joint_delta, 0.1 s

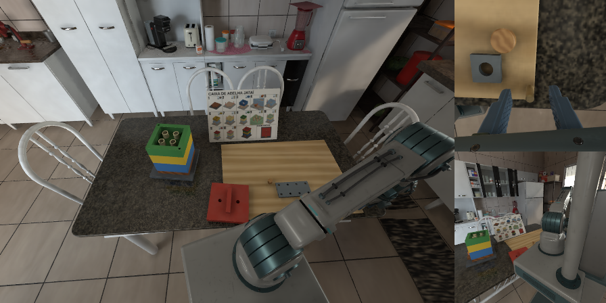R joints 82 61 -4 85 5 34 -81, 111 -574 40, 0 0 -100, -14 -99 0, 44. Torso joints 592. Base. Camera -4 125 838, 60 -21 -77, -33 -95 0

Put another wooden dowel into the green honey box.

R499501499499502500504460 B500500500
